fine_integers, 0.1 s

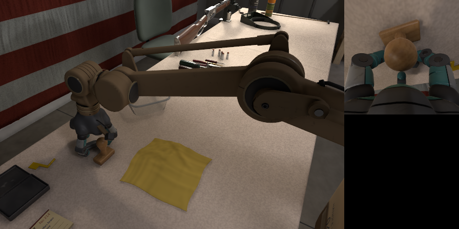R 826 77 770, 8 1 -100, 71 70 6, 62, tips 0 -41 119, 36 21 120, -36 21 120. Camera 347 454 1297, 39 -70 -60, -86 -51 3
82617,7660,76997,11882,28314,563,6194,0,-4142,11927,3580,2067,11963,-3582,2068,11964

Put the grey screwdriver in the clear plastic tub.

82642,7642,77001,11869,28323,560,6207,0,-4163,11932,3612,2081,11971,-3613,2082,11973
